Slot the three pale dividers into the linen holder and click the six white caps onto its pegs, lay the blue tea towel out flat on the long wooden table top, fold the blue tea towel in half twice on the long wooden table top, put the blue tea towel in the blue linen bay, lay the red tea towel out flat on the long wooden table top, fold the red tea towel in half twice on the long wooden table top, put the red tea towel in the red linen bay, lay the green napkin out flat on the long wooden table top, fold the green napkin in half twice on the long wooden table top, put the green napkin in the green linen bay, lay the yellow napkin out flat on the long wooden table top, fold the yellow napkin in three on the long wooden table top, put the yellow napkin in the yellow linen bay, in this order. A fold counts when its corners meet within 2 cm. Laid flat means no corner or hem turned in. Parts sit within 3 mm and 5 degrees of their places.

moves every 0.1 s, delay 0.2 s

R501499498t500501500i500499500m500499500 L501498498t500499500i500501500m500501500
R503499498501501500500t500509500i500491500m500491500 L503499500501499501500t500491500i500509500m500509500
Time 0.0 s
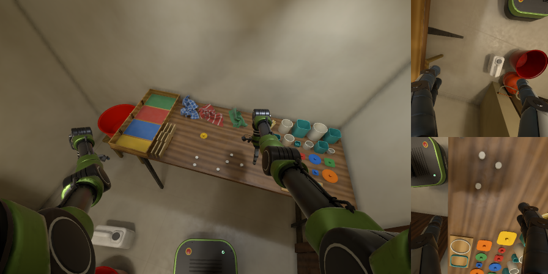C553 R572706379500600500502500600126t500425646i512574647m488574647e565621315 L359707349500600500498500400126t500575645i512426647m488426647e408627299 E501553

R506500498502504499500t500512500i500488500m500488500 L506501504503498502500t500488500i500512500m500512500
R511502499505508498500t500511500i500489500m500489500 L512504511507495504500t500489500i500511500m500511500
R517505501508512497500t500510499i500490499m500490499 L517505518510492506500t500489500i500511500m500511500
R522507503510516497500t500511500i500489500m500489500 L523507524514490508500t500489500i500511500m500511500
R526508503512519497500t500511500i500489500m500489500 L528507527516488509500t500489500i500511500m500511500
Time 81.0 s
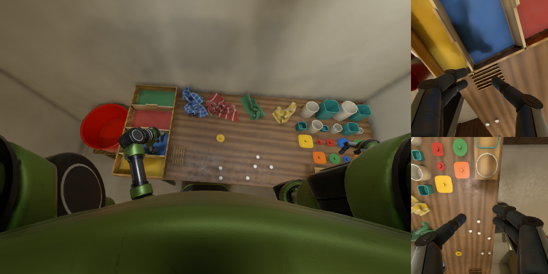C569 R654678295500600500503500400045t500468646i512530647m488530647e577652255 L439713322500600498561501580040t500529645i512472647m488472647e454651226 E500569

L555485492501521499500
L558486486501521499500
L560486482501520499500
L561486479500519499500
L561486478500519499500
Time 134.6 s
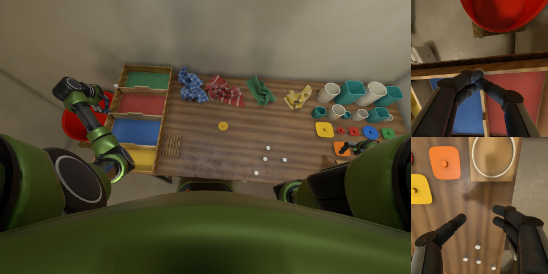C569 R651674291500600500502500400045t500468646i512530647m488530647e573648252 L370684359494600492527509596000t500500642i512498644m488499644e419642279 E500569

L499505499
L499502499
L499498499
L499496499
L500494499
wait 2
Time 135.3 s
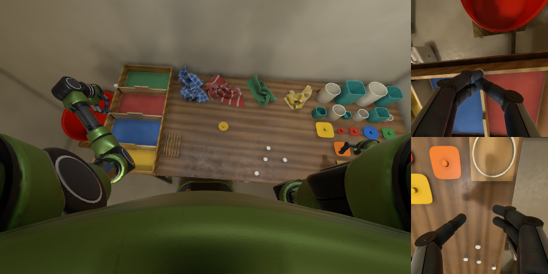C569 R651674291500600500502500400045t500468646i512530647m488530647e573648252 L370684358495600492527509596000t500500642i512498644m488499645e419642278 E500569

L500498499
hold
hold
hold
Lt500484490i500514493m500514492
Lt500492495i500506496m500506496
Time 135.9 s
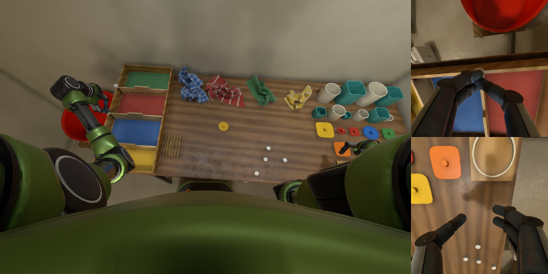C569 R651674291500600500502500400045t500468646i512530647m488530647e573648251 L370683358495600492527509596000t500500642i512498644m488499645e419642278 E500569

Lt500509501i500492500m500491500
Lt500519503i500485502m500486501
Lt500520503i500483502m500484501
Lt500516503i500486502m500485502
hold
hold
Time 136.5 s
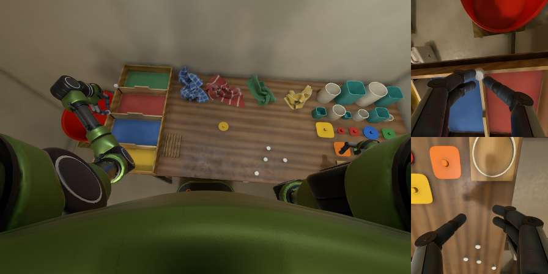C569 R651674291500600500502500400045t500468646i512530647m488530647e573648251 L370683358495600492527509596017t500518645i512483646m488485646e419642278 E500569

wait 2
L500501499
L500503499
L500507499
L500509499
L500510499
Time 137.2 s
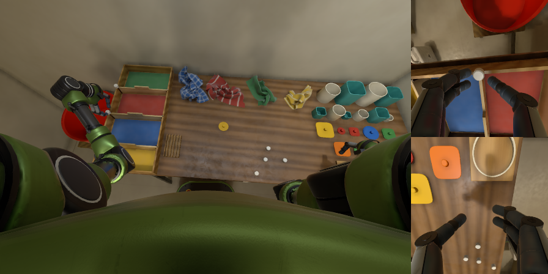C569 R651674291500600500502500400045t500468646i512530647m488530647e573648251 L370683358495600492527509596028t500523646i512478647m488478647e419642278 E500569

L500508499
hold
hold
hold
hold
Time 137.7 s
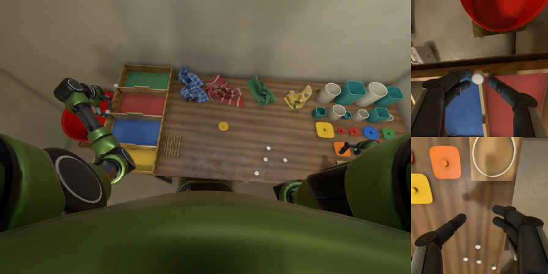C569 R651674291500600500502500400045t500468646i512530647m488530647e573648251 L370686358495600492527509596028t500523646i512478647m488478647e420642278 E500569

Lt500495500i500505500m500505500
hold
Lt500495500i500505500m500505500
Lt500495500i500502500m500505500
Lt500495500i500500499m500505500
L500500500t500495500i500499500m500505500
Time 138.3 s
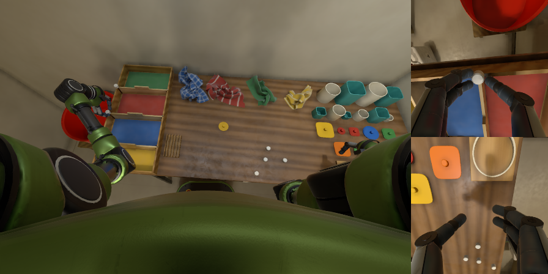C569 R651674291500600500502500400045t500468646i512530647m488530647e573648251 L370687358495600492527509596018t500518646i512482647m488483647e420642277 E500569

Lt500500499m500505500
Lt500498499i500502500m500502499
Lt500498499i500503499
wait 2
L500499499
L499497499
L499496499
L499495500
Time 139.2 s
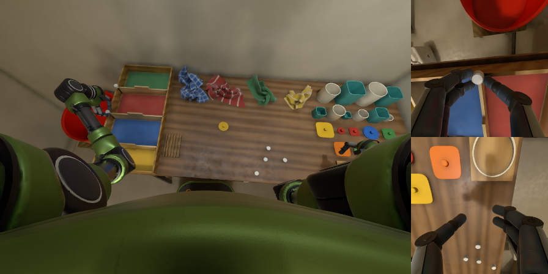C569 R651674291500600500502500400045t500468646i512530647m488530647e573648251 L370687358495600492527509596014t500515645i512481647m488486647e420642278 E500569

L499494500
hold
hold
L500498499
hold
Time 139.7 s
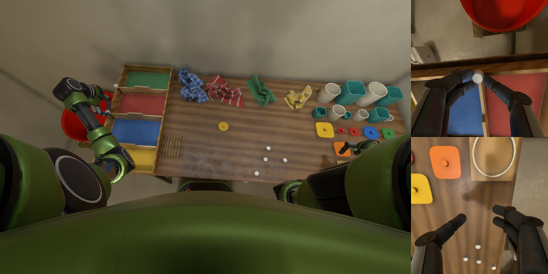C569 R651674291500600500502500400045t500468646i512530647m488530647e573648251 L370685358495600492527509596013t500514645i512483646m488486646e419642278 E500569

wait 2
L500497499t500495498i500503499m500503499
L500493499
L502488498m500503499
L505485498501499500500
L514485496501498499500t500498499i500502500m500503499
L525487496502496499500t500497499i500502500
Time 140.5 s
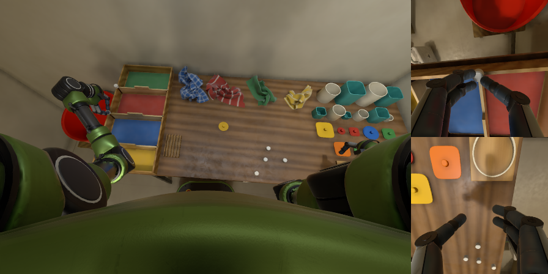C569 R651674291500600500502500400045t500468646i512530647m488530647e573648251 L370683358494600492527509596005t500510643i512485645m488489645e419642278 E500569

L538491495503494498500t500500502i500501501m500502501
L549495494503492498500i500502502m500501502
L555497494504491498500t500500502m500501501
L558498494504490498500t500497501i500504501m500504501
L556500494504490498500i500506500
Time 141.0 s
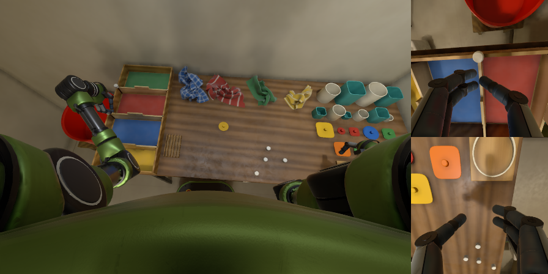C569 R651674291500600500502500400045t500468646i512530647m488530647e574648251 L380679357496600494522506597002t500508644i512487646m488491646e425644274 E500569

L551501494504491497500i500506499m500504500
L541501495503493498500m500501500
L531501496502495498500t500490495i500508496m500508496
L519500497t500481489i500513493m500515492
Lt500477485i500517491m500520489
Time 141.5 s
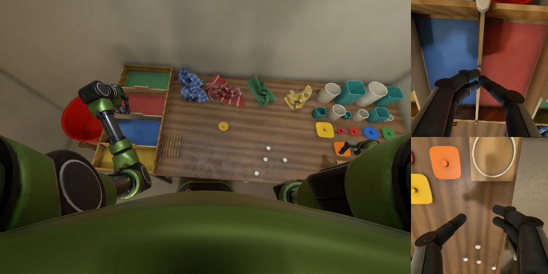C569 R651674291500600500502500400045t500468646i512530647m488530647e573648251 L401679356499600499510501600000t500506646i512493646m488495647e435648264 E500569

Lt500479487m500518490
Lt500481488m500517491
Lt500482489
hold
L499500499
L499502499
L499504500
L500507500
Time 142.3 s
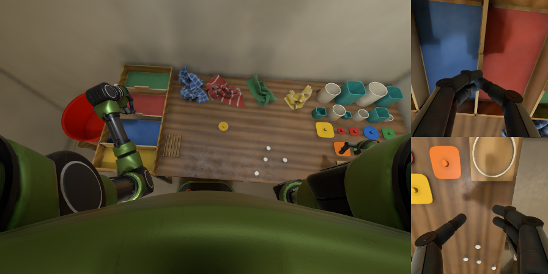C569 R651674291500600500502500400045t500468646i512530647m488530647e573648251 L406679355500600500507500600000t500500642i512497644m488498645e437649262 E500569

L500510500
L500511499
L500512498
L500511499
L499510499
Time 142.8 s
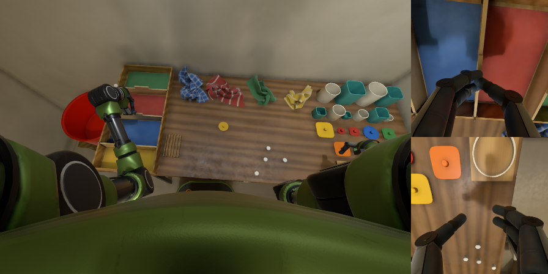C569 R651674291500600500502500400045t500468646i512530647m488530647e573648251 L406682355500600500507500600000t500500642i512497644m488498645e437649261 E500569

L499510499
L499512499
L499512500500500500500
L500513500
hold
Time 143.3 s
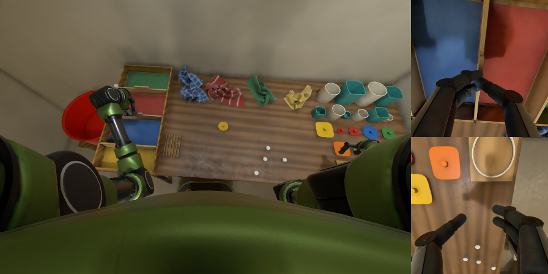C569 R651674291500600500502500400045t500468646i512530647m488530647e573648252 L405684356500600501507499600000t500500642i512497644m488499644e436649262 E500569

hold
hold
L499510500
L499507499
L499502499
L500497499
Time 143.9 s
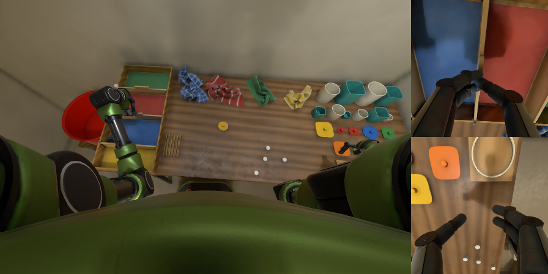C569 R651674291500600500502500400045t500468646i512530647m488530647e573648253 L405684356500600501507499600000t500500642i512497644m488499644e436649262 E500569

L500494499
L500493499
L499493499
hold
hold
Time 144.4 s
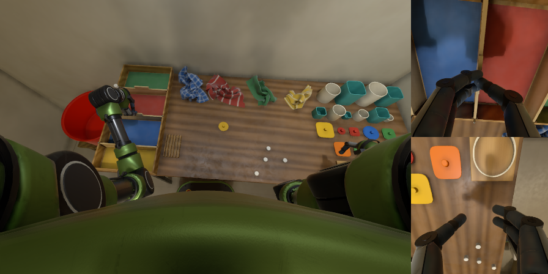C569 R651674291500600500502500400045t500468646i512530647m488530647e573648251 L406683355500600500507500600000t500500642i512497644m488499645e437649260 E500569

hold
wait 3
Lt500486491i500511494m500513493
Lt500499498i500501499m500501498
Lt500515502i500488501m500487501
L500500499t500519503i500485502m500485501
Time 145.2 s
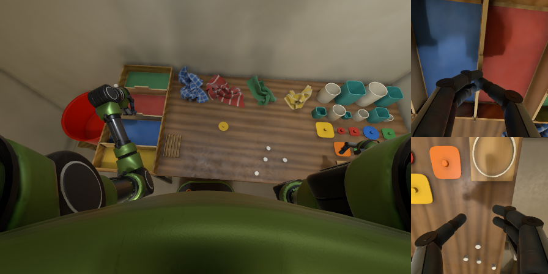C569 R651674291500600500502500400045t500468646i512530647m488530647e573648251 L406682355500600500507500600000t500500642i512497644m488499645e437649261 E500569

Li500486502m500485502
hold
Lt500504501
hold
hold
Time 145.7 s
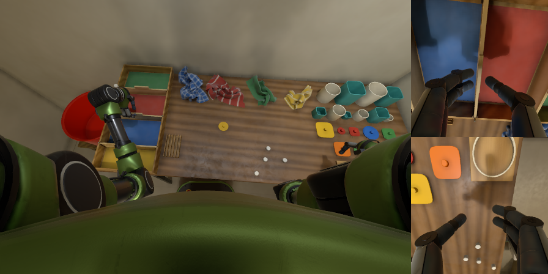C569 R651674291500600500502500400045t500468646i512530647m488530647e573648251 L406682355500600500507500600020t500519645i512482646m488482646e437649261 E500569

hold
L499502499
L499504499
L500509499
L500513498
L500513498
L500511498
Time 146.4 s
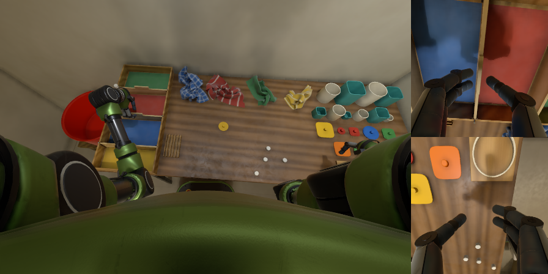C569 R651674291500600500502500400045t500468646i512530647m488530647e573648251 L406684355500600500507500600022t500520646i512481646m488482646e437649261 E500569

hold
hold
hold
hold
Lt500495500i500504500m500504500
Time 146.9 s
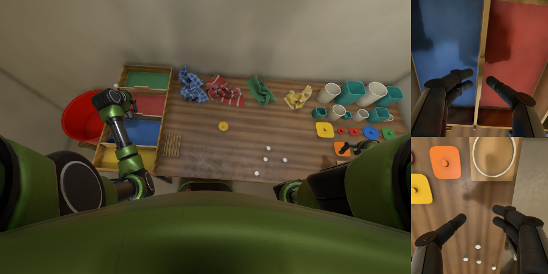C569 R651674291500600500502500400045t500468646i512530647m488530647e573648251 L406687355500600500507500600022t500520646i512481646m488482646e437649260 E500569

Lm500505500
Lt500494500i500504500
Lt500494500i500505500m500505500
Lt500495500m500505500
Lt500494500i500505500m500505500
Lt500497500i500505500m500505500
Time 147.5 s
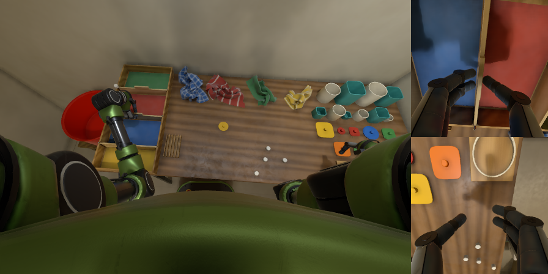C569 R651674291500600500502500400045t500468646i512530647m488530647e573648251 L406687355500600500507500600009t500513646i512486646m488487647e437649259 E500569

Lt500500499i500505500m500501500
Lt500496498i500501499m500502499
Lt500494498i500501499m500503499
Lm500503499
Li500502499
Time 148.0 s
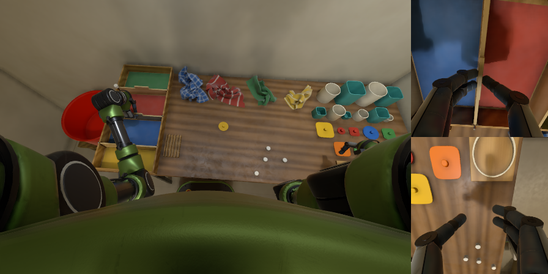C569 R651674291500600500502500400045t500468646i512530647m488530647e573648252 L406687355500600500507500600005t500511646i512490647m488490647e437649260 E500569

hold
L499500499
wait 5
L499500499
hold
hold
L499499499
L499498500
L499497500
L499495500
L499495499
L499495499
hold
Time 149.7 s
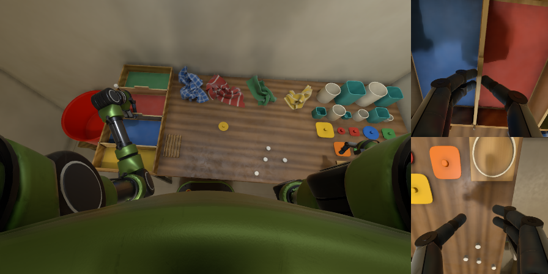C569 R651674291500600500502500400045t500468646i512530647m488530647e573648251 L406687355500600500507500600004t500510646i512489647m488489647e437649260 E500569

hold
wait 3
L500498499
hold
hold
hold
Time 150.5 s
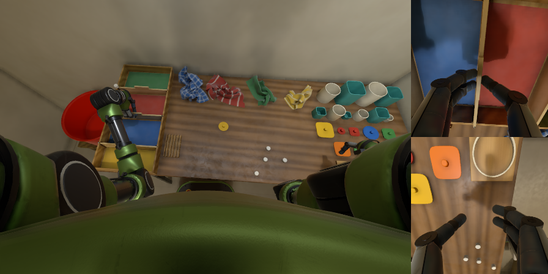C569 R651674291500600500502500400045t500468646i512530647m488530647e573648251 L405685355500600500507500600004t500510646i512489647m488489647e437649260 E500569

L501500500
L500501500
L500503500t500496498m500504498
L500505499
L500506499
L500505499
hold
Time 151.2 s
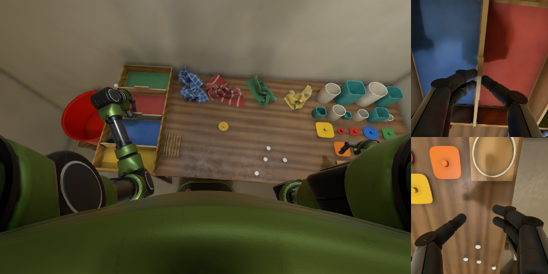C569 R651674291500600500502500400045t500468646i512530647m488530647e573648251 L406686355500600500507500600004t500510646i512489647m488489647e437649260 E500569

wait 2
L499501499t500498499i500501499m500502499
Lt500500501i500501500m500500501
Lt500502500i500498500m500498500
Lt500503500i500497500m500497500
Lt500504499i500496500m500496499
Lt500508500i500492500m500493500
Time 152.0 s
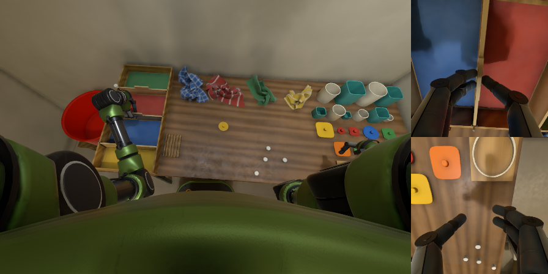C569 R651674291500600500502500400045t500468646i512530647m488530647e573648252 L406688355500600500507500600007t500512646i512488646m488488647e437649260 E500569

Lt500507500i500495500
Lm500496500
hold
L500500499
hold
hold
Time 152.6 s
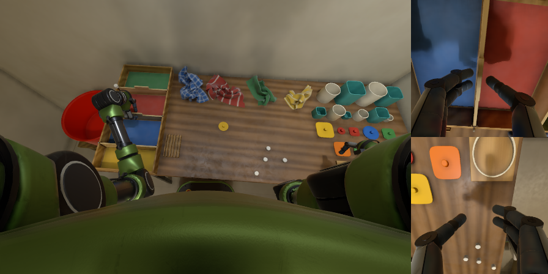C569 R651674291500600500502500400045t500468646i512530647m488530647e573648251 L406688355500600500507500600022t500520646i512481646m488481647e437649260 E500569

L500495499t500507500i500493500m500493500
L500490499
L500481499
L502475498i500497500
L507473496500503500500
L513475492500507500500
L523482487500513500500
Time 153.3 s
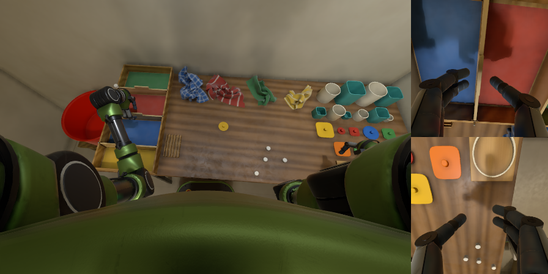C569 R651674291500600500502500400045t500468646i512530647m488530647e573648251 L406683355500600500507500600035t500527646i512475646m488474647e437649260 E500569

L532489482500518500500
L539494478500522500500
L543496476500524500500
L544498476500525500500
L545498476500525499500
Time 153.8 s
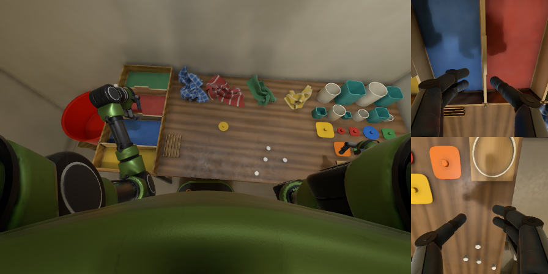C569 R651674291500600500502500400045t500468646i512530647m488530647e573648251 L415677351500600501524500597036t500527646i512474646m488474647e439650257 E500569

L545498476499525499500
L545499476499525499500
L545500476499525499500
L545500477500525499500
L546500477500525499500
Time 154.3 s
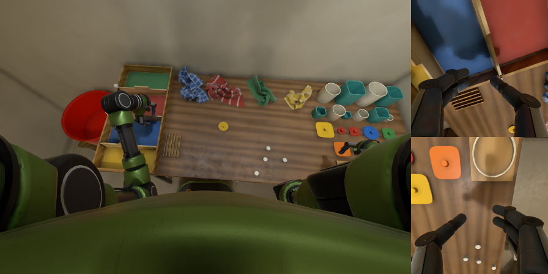C569 R651674291500600500502500400045t500468646i512530647m488530647e573648252 L432676342499600500554500584036t500527646i512474646m488474647e443650248 E500569

L546500477500525499500
L546499477500525499500
L546498476500525500500
L547498475500524500500
L548499473500523499500
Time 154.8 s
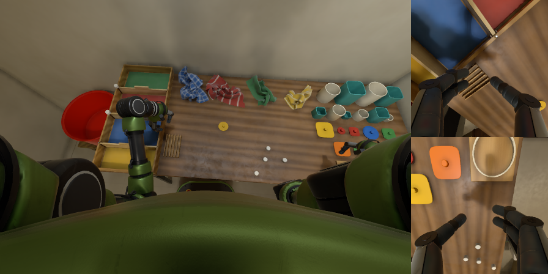C569 R651674291500600500502500400045t500468646i512530647m488530647e573648252 L450676333500600500579500561036t500527646i512474646m488474647e443650242 E500569

L553501473500520499500
L558504472499517499500
L564506470499513499500
L567508468500511499500
L569509466500510499500
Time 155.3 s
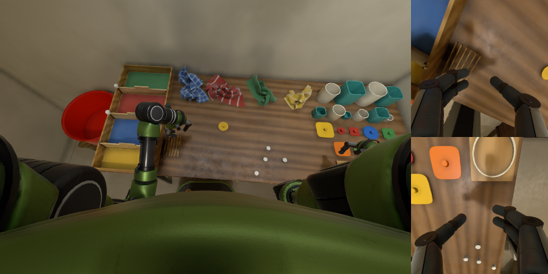C569 R651674291500600500502500400045t500468646i512530647m488530647e573648252 L470676324499600500593500536036t500527646i512474646m488474647e442650237 E500569

L570509466500509499500
L569510465500509499500
L569510464500509499500
L568511463500509499500
L569510463500509499500
